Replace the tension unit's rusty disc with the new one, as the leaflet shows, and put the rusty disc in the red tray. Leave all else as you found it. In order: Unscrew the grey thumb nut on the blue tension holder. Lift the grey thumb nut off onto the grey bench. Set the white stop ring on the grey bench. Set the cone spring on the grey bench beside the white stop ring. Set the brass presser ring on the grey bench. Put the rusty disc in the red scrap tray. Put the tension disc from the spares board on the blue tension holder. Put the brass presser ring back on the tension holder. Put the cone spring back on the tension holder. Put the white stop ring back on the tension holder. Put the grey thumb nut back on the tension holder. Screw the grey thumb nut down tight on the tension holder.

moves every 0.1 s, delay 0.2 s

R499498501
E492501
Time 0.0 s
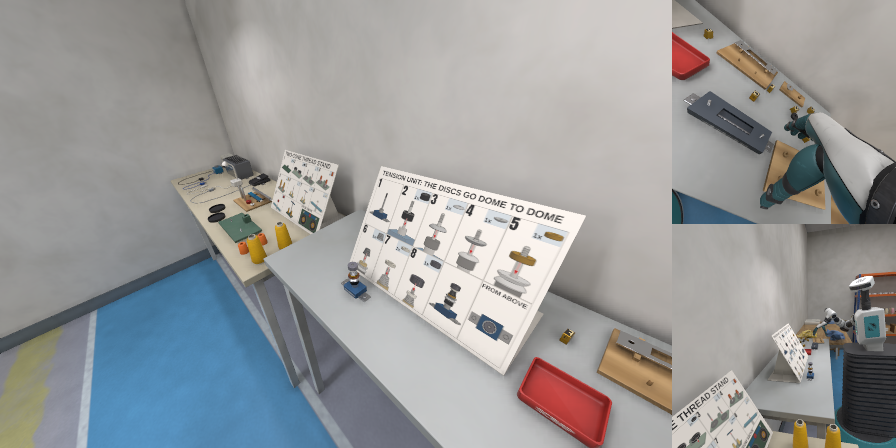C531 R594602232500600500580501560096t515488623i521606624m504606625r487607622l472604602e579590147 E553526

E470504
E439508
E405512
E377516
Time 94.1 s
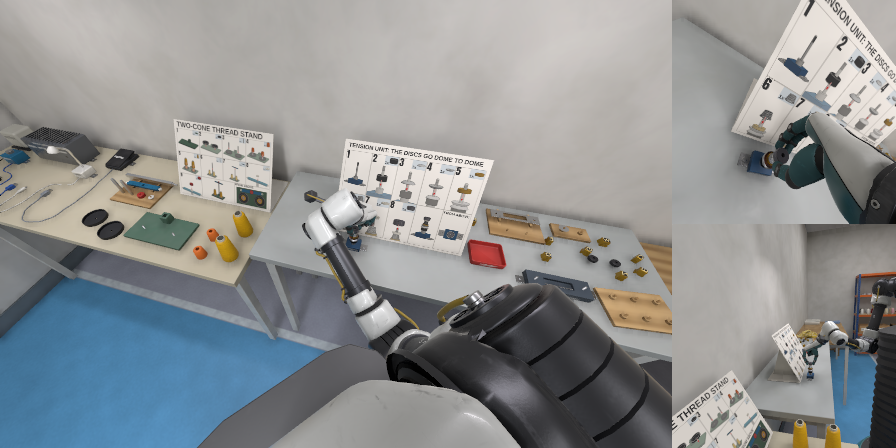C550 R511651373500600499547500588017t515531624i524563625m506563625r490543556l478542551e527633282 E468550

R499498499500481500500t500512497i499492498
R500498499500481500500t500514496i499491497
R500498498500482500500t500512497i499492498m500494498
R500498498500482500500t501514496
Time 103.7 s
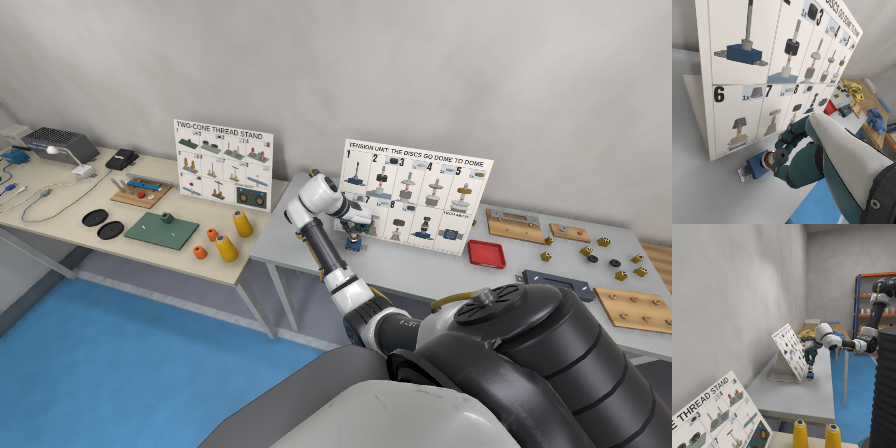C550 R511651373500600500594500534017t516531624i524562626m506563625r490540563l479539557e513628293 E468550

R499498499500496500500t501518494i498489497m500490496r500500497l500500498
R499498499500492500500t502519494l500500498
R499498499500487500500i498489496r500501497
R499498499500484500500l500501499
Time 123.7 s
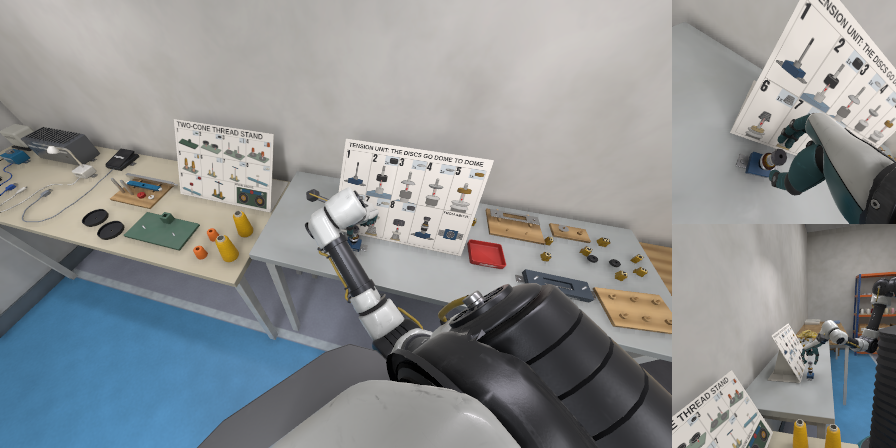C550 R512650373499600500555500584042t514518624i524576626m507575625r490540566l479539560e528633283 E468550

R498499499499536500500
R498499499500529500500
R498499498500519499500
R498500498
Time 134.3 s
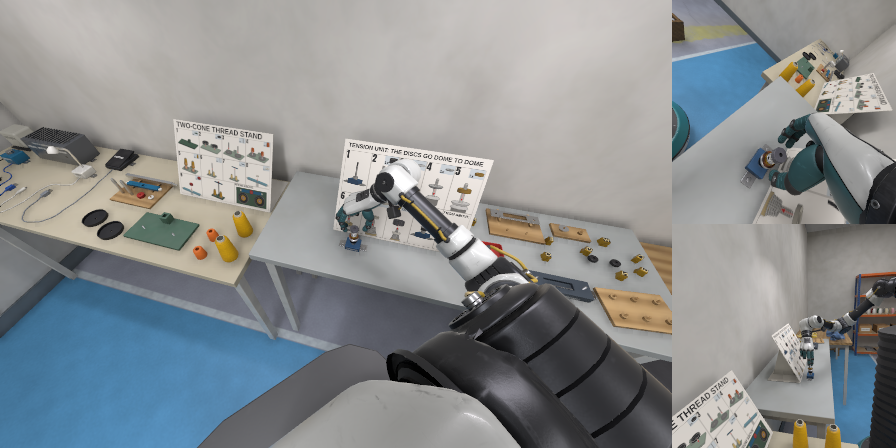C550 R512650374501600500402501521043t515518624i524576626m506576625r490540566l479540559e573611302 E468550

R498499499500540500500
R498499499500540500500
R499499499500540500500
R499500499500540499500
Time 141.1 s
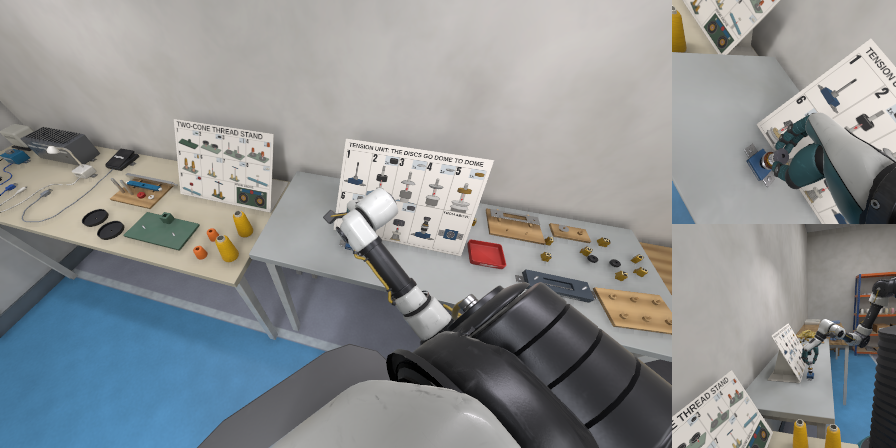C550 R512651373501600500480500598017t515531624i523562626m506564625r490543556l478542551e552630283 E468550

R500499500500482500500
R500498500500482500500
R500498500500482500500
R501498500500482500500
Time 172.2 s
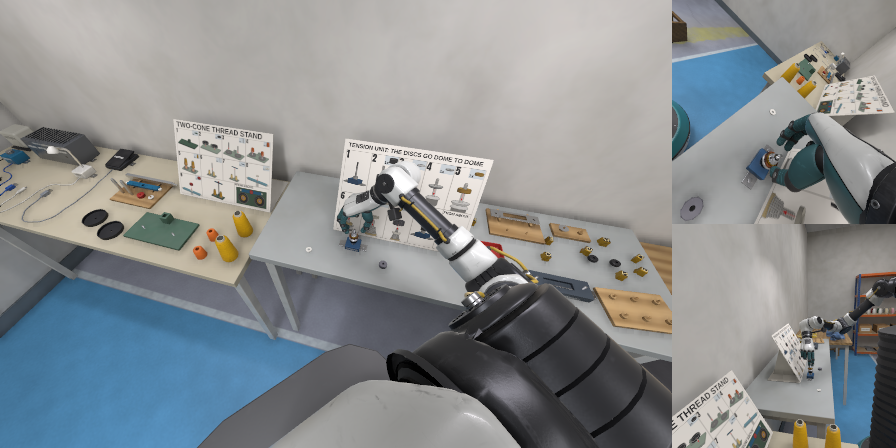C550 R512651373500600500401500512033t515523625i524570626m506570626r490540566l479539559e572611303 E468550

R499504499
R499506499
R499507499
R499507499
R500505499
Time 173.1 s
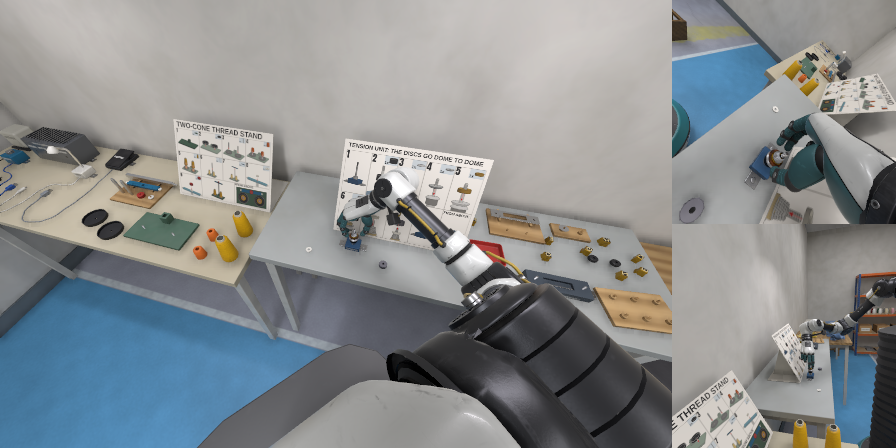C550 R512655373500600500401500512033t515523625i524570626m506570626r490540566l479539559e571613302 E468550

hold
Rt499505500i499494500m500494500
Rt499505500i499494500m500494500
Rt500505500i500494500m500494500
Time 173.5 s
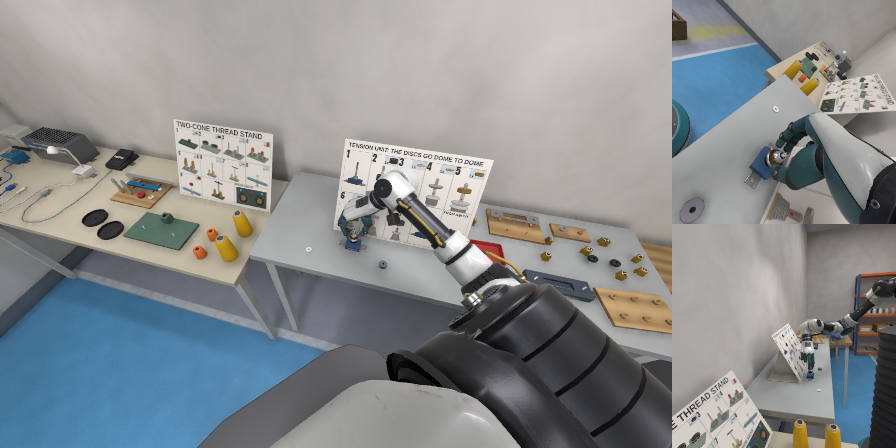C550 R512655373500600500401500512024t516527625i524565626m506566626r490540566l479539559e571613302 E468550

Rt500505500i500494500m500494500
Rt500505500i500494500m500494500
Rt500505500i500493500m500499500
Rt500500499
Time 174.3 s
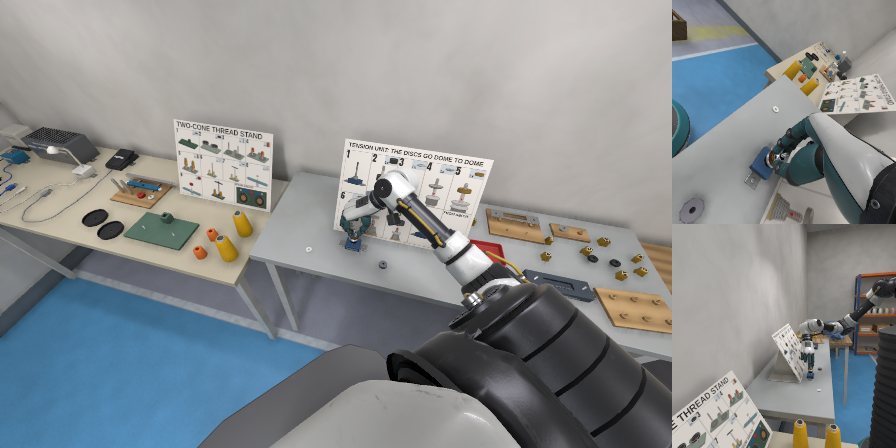C550 R512655373500600500401500512008t515534624i524555626m506558626r490540566l479539559e571613302 E468550

Rr500500497
Rl500501498
R499498499r500501498l500500498
R499496499
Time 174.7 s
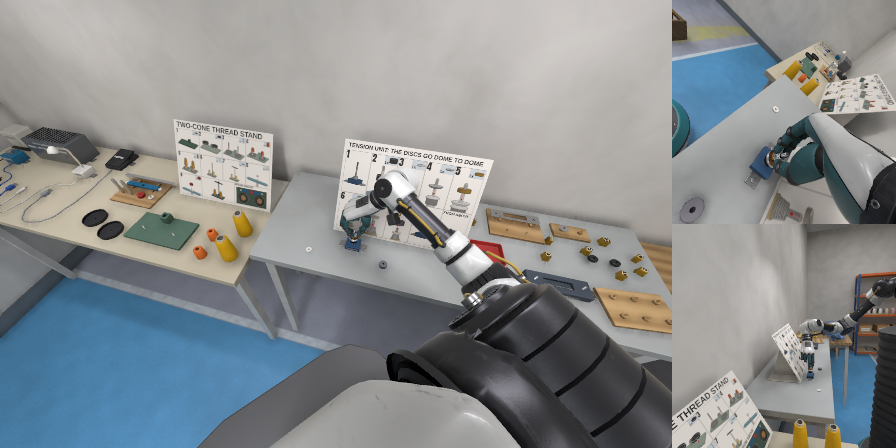C550 R512655373500600500401500512007t515534624i524555625m506558626r490540562l479539556e571613302 E468550

R499495499r500501498l500501498
R499493499
R499492499
R499490499
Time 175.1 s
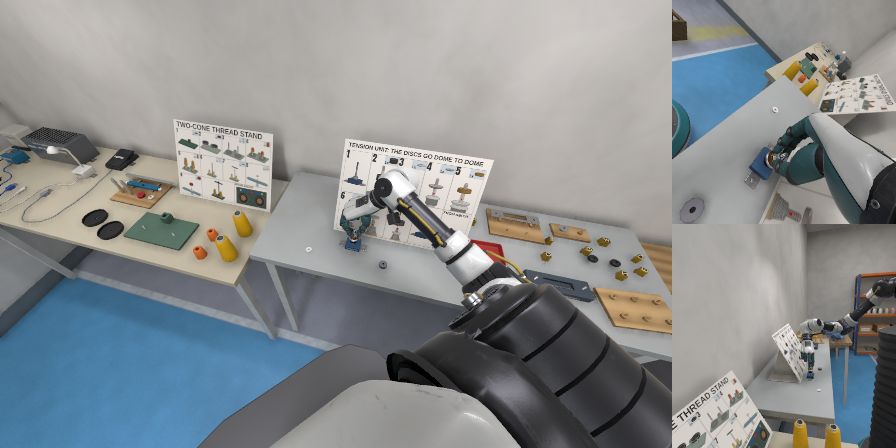C550 R512654373500600500401500512007t515535624i524555625m506558625r490541559l479540554e571613302 E468550

R499490499
R499489500
R499489500
R499488499
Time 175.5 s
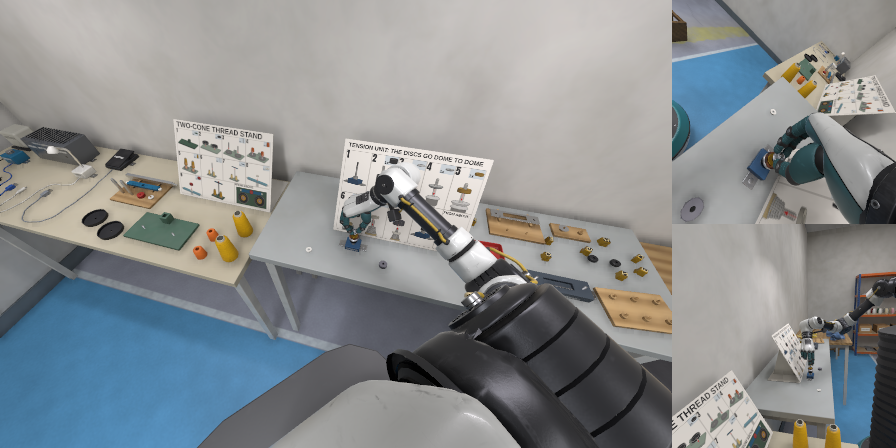C550 R512651373500600500401500512006t515535624i524555625m506557625r490541559l479541553e572612303 E468550

R499489499
R499490499
R499490499
R499490499
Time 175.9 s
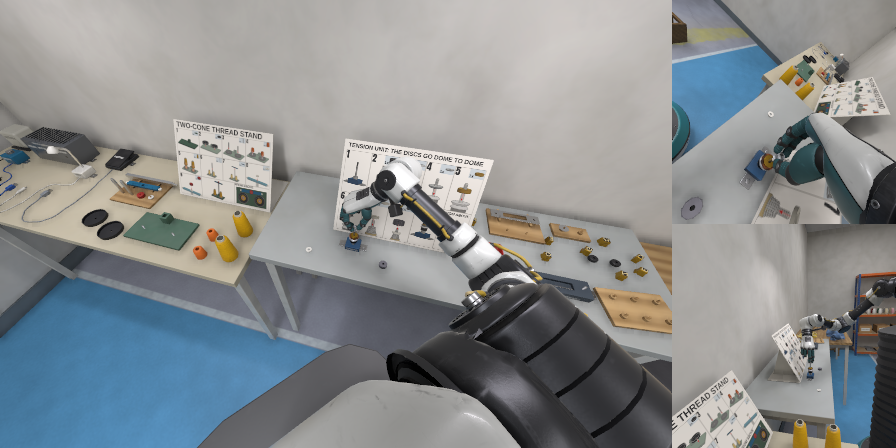C550 R512647373500600500401500512006t515535624i524555625m506557625r490541559l479541553e573610304 E468550

R499491499
R498493498
hold
R499498499
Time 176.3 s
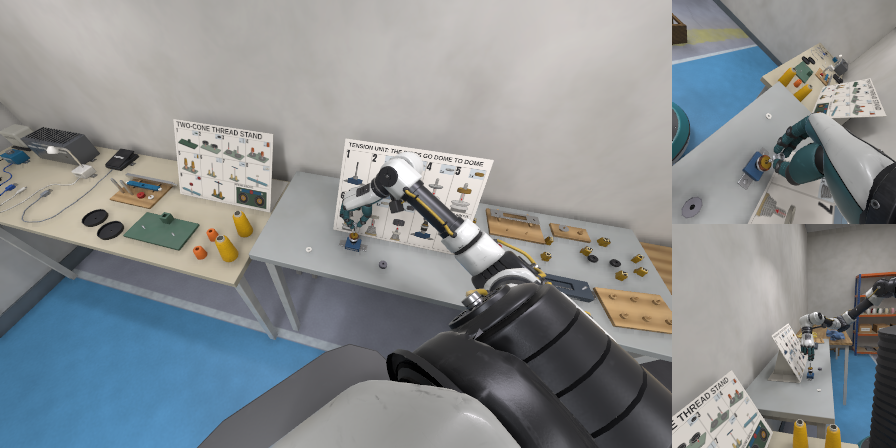C550 R512644373500600500401500512006t515535624i524555625m506557625r490541559l479541553e575608305 E468550

hold
hold
R494499500
R487499500
R481499500
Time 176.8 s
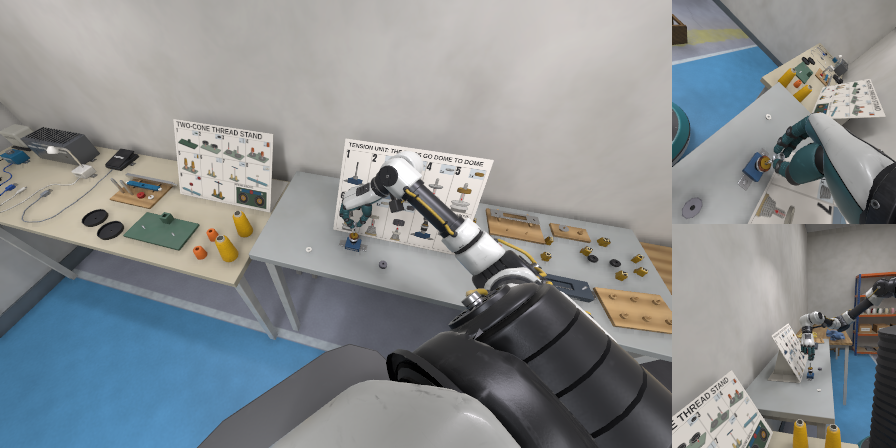C550 R511644373500600500401500512006t515535624i524555625m506557625r490541559l479541553e575608305 E468550

R479499500
R477499500
R476498499
R474499499
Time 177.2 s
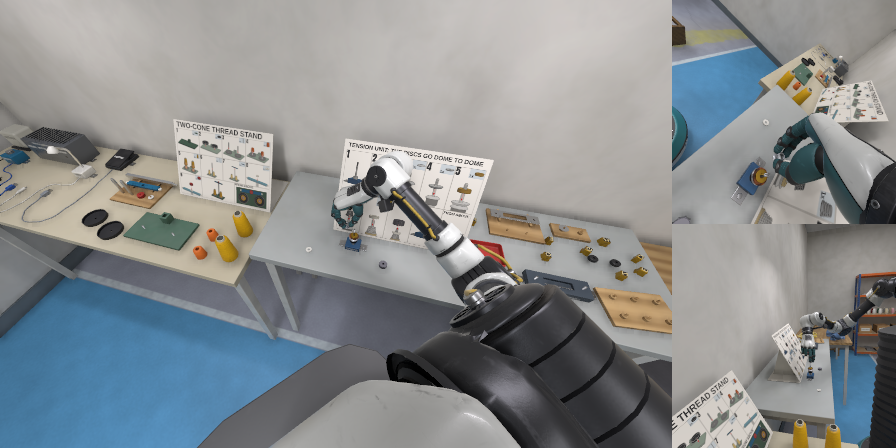C550 R504644374500600500401500512006t515535624i524555625m506557625r490541559l479541553e567613305 E468550

R473500499
R472500499
R471500499
R470500500t499505499
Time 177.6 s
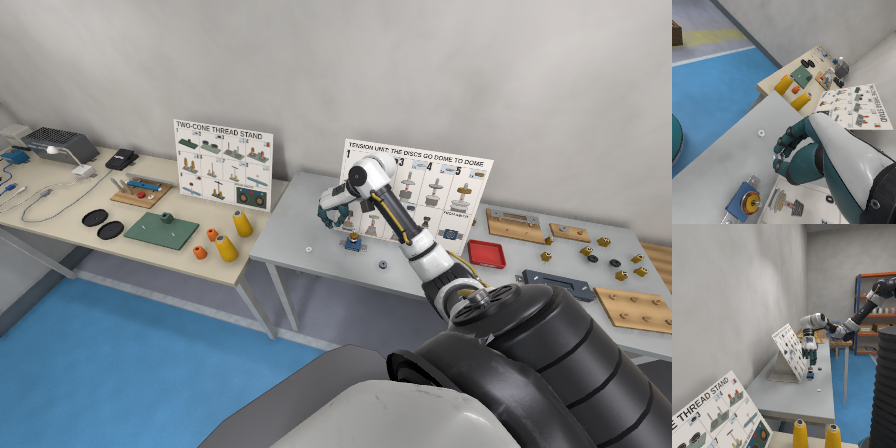C550 R494644374500600500401500512006t515535624i524555625m506557625r490541559l479541553e553619306 E468550

R469501500
R468504500
R467508500
R466511500m500496498r500501500
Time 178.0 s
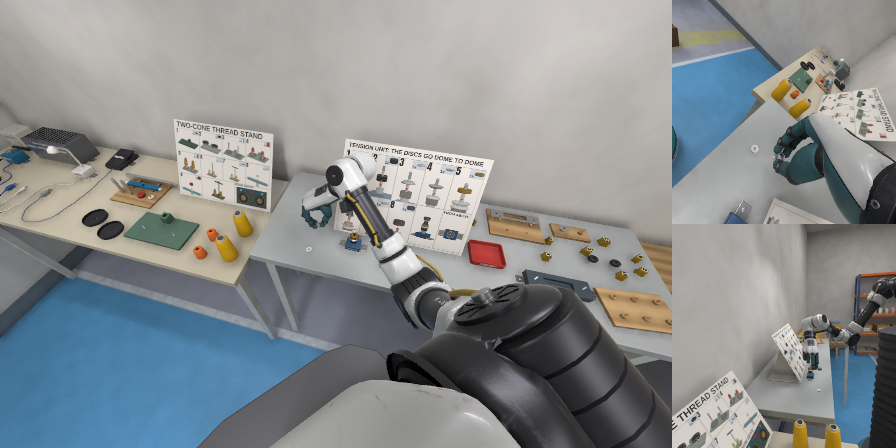C550 R483645374500600500401500512006t515535624i524555625m506557625r490541559l479541553e538623306 E468550

R466514499
R468518499t500506498r499501499
R471520500l500500499
R477521500t501507497
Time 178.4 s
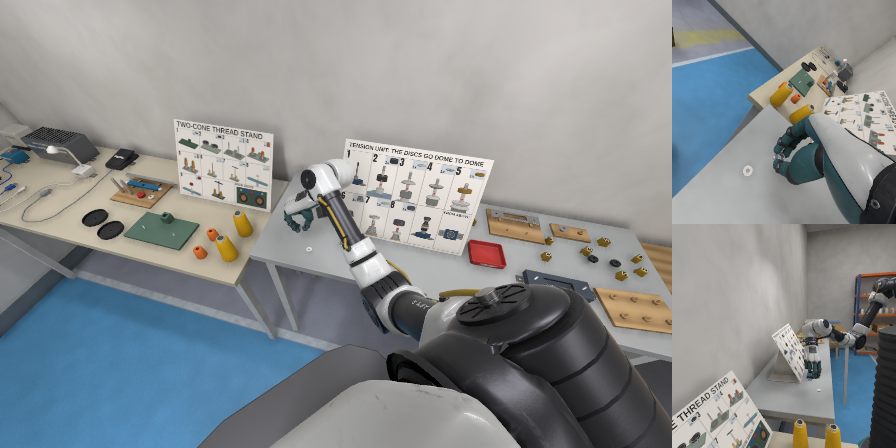C550 R470651375500600500401501512006t515535624i524555625m507557625r490542559l479541553e523624304 E468550

R482520499t501507498m499495498r500500498l500501499
R488521498r500501498l500501499
R492521497t500507498i499497499l500501499
R496519498
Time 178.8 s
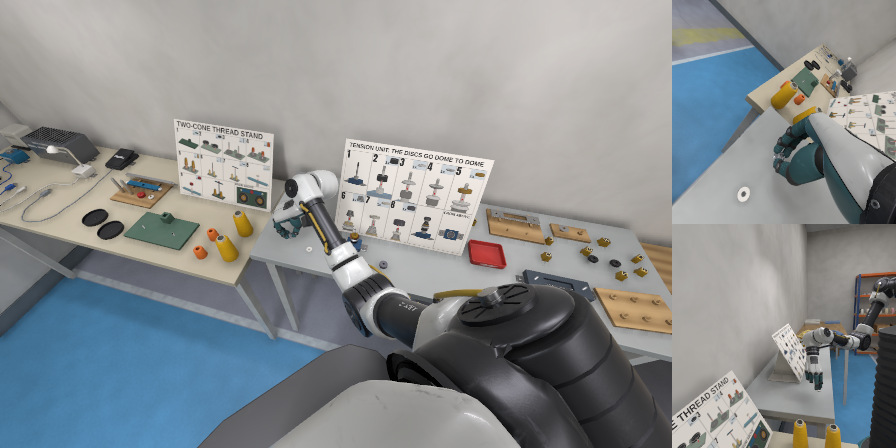C550 R461660375501600500401501512006t515535624i524555625m506557625r490542557l478541552e514623303 E468550

R497516499
R498512500t499504499i500498500m500497499
R499508499r500499501l501499501
R500503499i500498499
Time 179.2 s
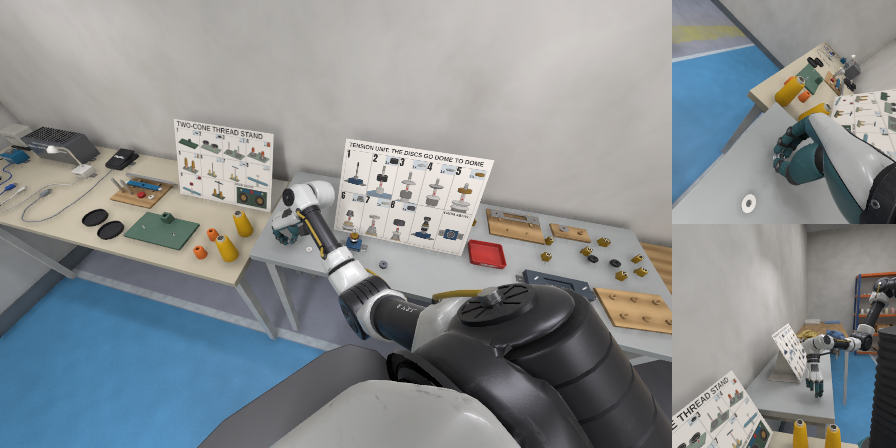C550 R459668375501600500401501512005t515536624i524555625m506557625r490543556l478542551e512623302 E468550

R500502499
hold
R500500499
Rt500506498r500500501
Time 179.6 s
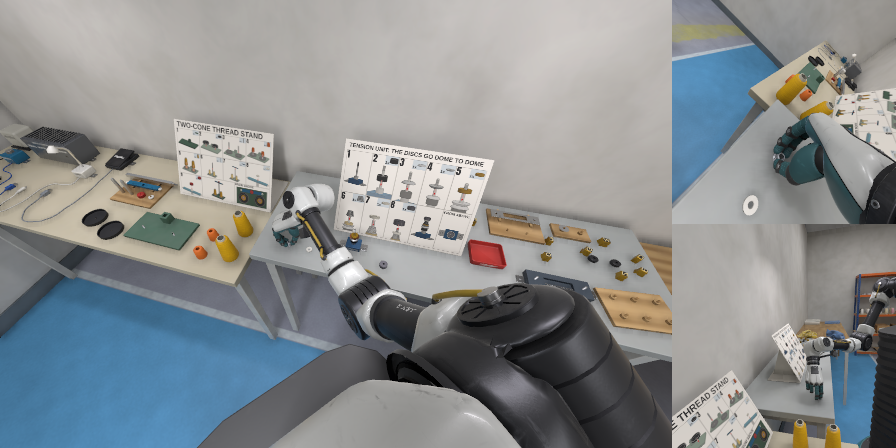C550 R459670376500600500401500512006t515535624i524555625m506557625r490542557l479541552e512623302 E468550

Rt500507498m500496498
Rt501508498r500501499
Rl500501499
Rm500495498r500501498
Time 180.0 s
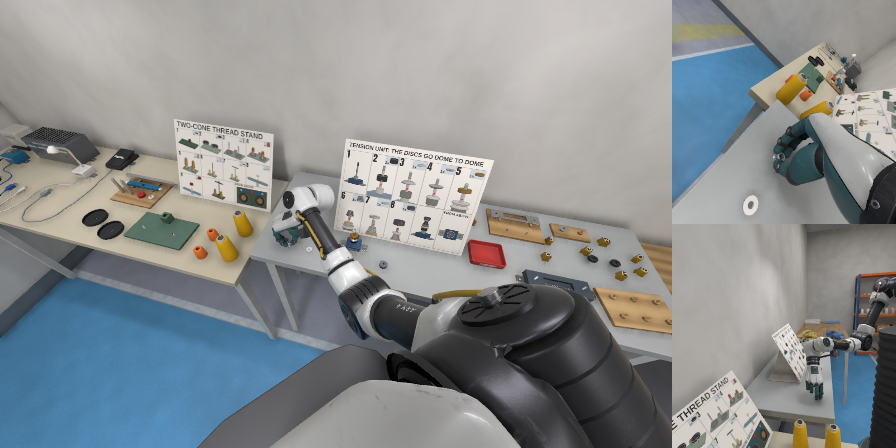C550 R459670376500600500401500512006t515535624i524555625m506557625r490542558l479541552e512623302 E468550

Rt500504499m500498499r500500499
Rt499500500i500499500m500499500r500499501l500499501
Rt500498500i500502500m500502500
Rt500496500i500505500m500505500
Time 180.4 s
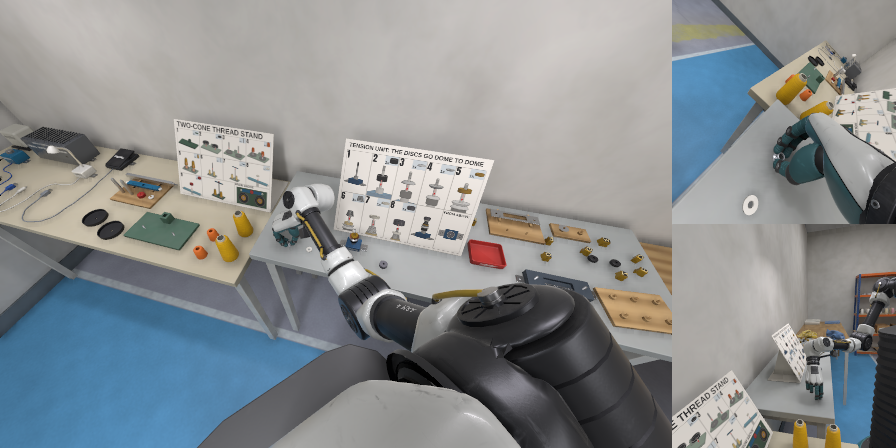C550 R459670376500600500401500512006t515535624i524555625m506557625r490543556l478542551e512623302 E468550

hold
R500499499
Ri500503500r500500502l501500501
hold
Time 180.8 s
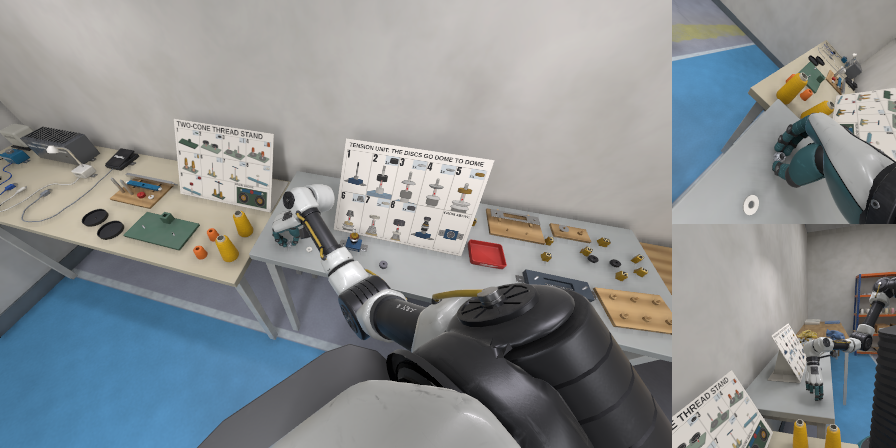C550 R459670376501600500401500512014t515531624i524559625m506561625r490542558l478541552e512623302 E468550

Rt500491500i500510500m500508500r500500503l500500502
Rt500490500r500500503
Rt500490500r500500503
Rt500495500l501498503
Rt501500500r500500502l501498504
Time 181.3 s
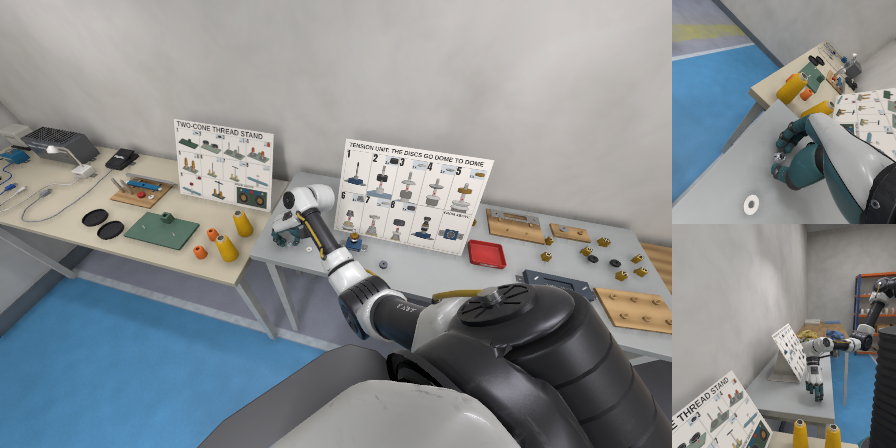C550 R459670376500600500401500512028t515525624i524568625m506568625r490542561l478541554e512623302 E468550

Rt500502500r500500502
hold
Rr500499501l500500501
Rr500499501l500500501
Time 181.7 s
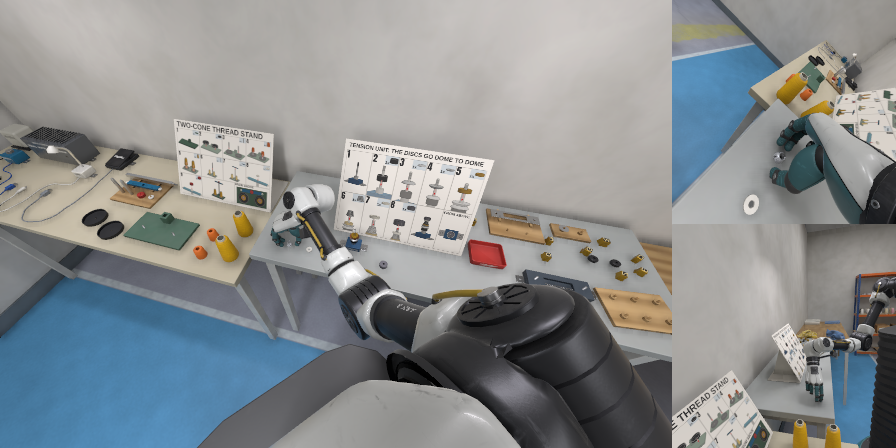C550 R459670376501600500401500512033t515522624i524570625m506570625r490542564l479539558e512623302 E468550

hold
Rr500499501
R500497498
R500492498
R500486498
R500482499
R501480499
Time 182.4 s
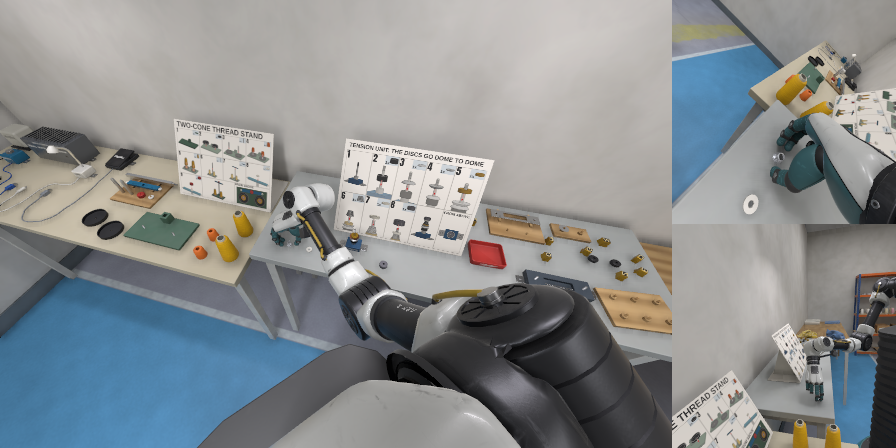C550 R459669376500600500401500512032t515523624i524570625m506570625r490540566l479539559e512623302 E468550

R501479499
R501479498
R503480497
R507482497
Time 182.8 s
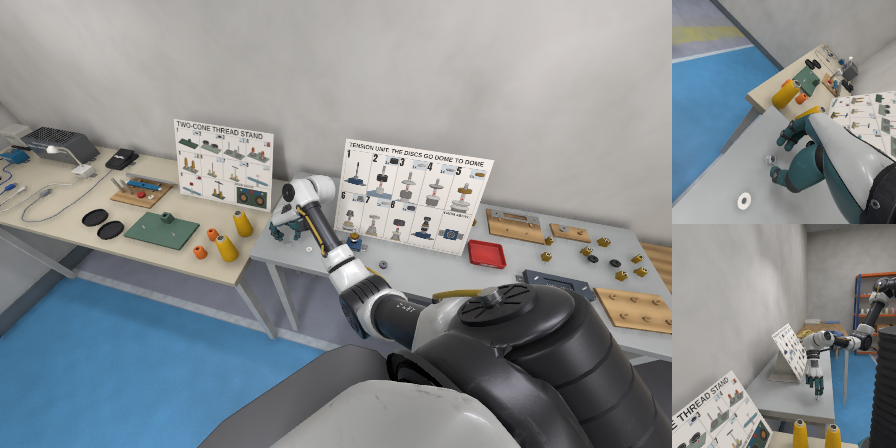C550 R460661376500600500401500512032t515523624i524570625m506570625r490540566l479539559e512623302 E468550

R513482497
R519482496
R526482497
R529483498
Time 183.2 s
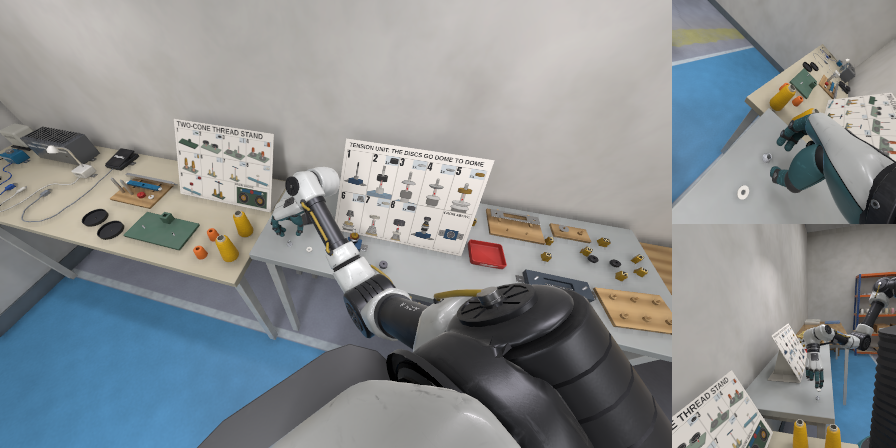C550 R464654375500600500401500512032t515523624i524570625m506570625r490540566l479539559e514623303 E468550

R534485499
R537487499
R538489498
R538490497
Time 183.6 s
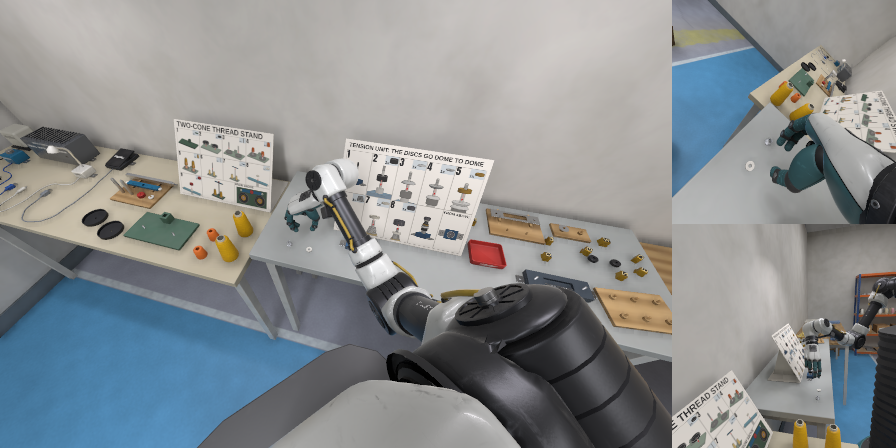C550 R476649374500600501401500512032t515523624i524570625m506570625r490540566l479539559e526624304 E468550

R536492496
R535495497
R536497499
R538499500
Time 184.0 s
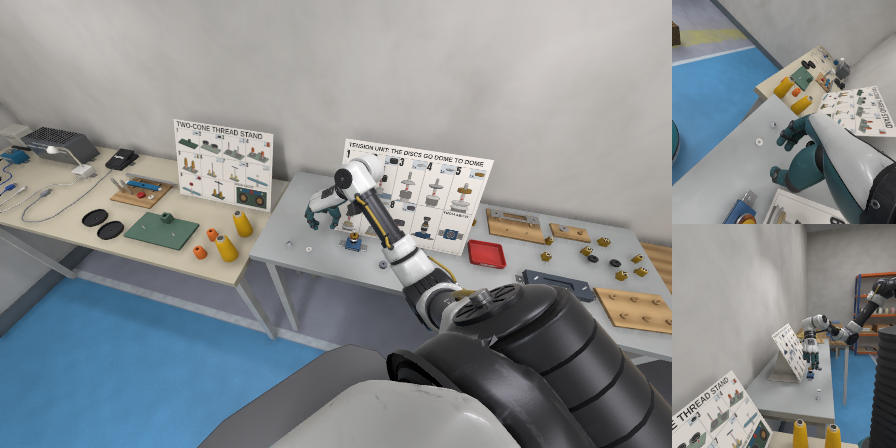C550 R490646373500600501401500512032t515523624i524570625m506570625r490540566l479539559e544623305 E468550

R538499500
R535500500
R527500500
R517501500
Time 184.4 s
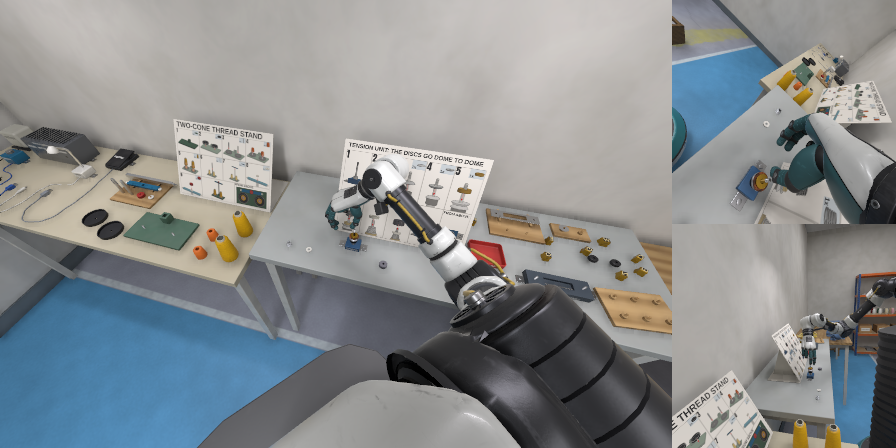C550 R505646373501600500401500512032t515523624i524570625m506570625r490540566l479539559e564615305 E468550

R507504500
R502507499
R499511499
R499514499
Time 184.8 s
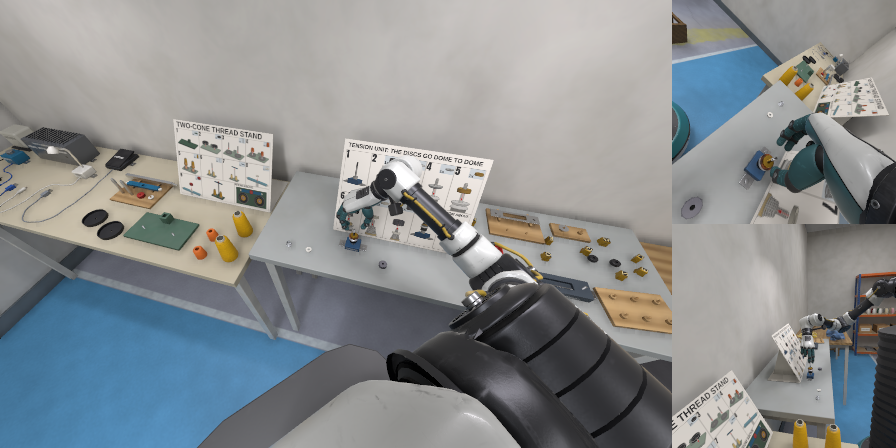C550 R511647373500600500401500512032t515523624i524570625m506570625r490540566l479539559e573609304 E468550

R499515499
R500513499
R500508499
hold
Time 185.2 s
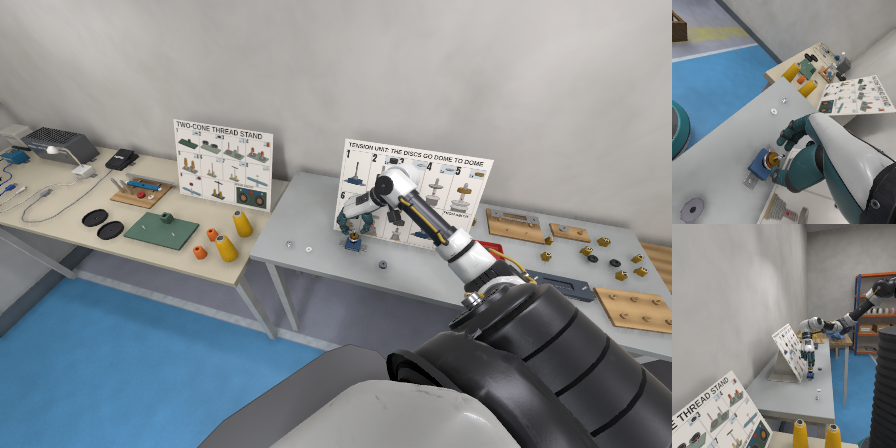C550 R512653373500600500401500512032t515523624i524570625m506570625r490540566l479539559e572612302 E468550

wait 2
R499500499t500503500i499499500m500499500
R499502499500500501500t501508499i499497500m500497499r500500498l500501498
R500503498500500502500t500502500i500499500m500499500r500501500l500501500
R500504498t500506499i500497500m500497500r500500499l500500499
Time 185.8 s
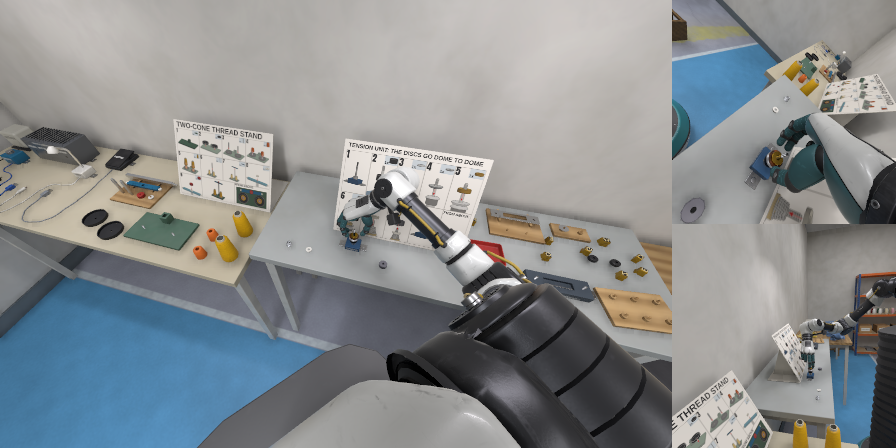C550 R512655373500600500401500512031t515523624i524570625m506570625r490540566l479539559e571613302 E468550

R500504499501500502500t499497501i500501501m500501501r500500501l500500501
R499503499i500501500
R500501499
Rt500498500
